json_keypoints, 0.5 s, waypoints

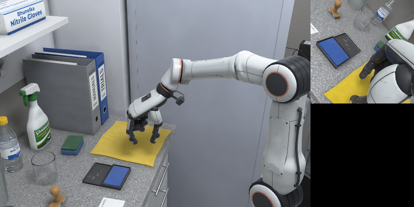R 255 -457 1003, 0 1 -100, 91 -41 -1, 26, tips 22 33 177, 22 99 178, 9 62 106, -14 58 94, -30 55 85. Camera 716 474 1717, -42 -77 -48, -88 48 0
{"arm": {"points": [255.4, -457.5, 1123.0, 234.0, -447.0, 1003.1, 276.0, -466.0, 1002.8], "thumb": [21.5, 33.1, 177.1], "index": [21.7, 99.4, 178.4], "middle": [8.8, 61.6, 105.7], "ring": [-13.7, 57.6, 93.6], "little": [-30.1, 55.2, 84.9]}}

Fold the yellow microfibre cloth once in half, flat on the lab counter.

{"arm": {"points": [255.2, -457.4, 1067.0, 233.9, -447.0, 947.2, 275.7, -465.8, 946.9], "thumb": [21.6, 33.1, 177.1], "index": [21.3, 99.8, 178.4], "middle": [8.7, 61.6, 106.0], "ring": [-13.7, 57.7, 93.6], "little": [-29.4, 55.2, 85.0]}}
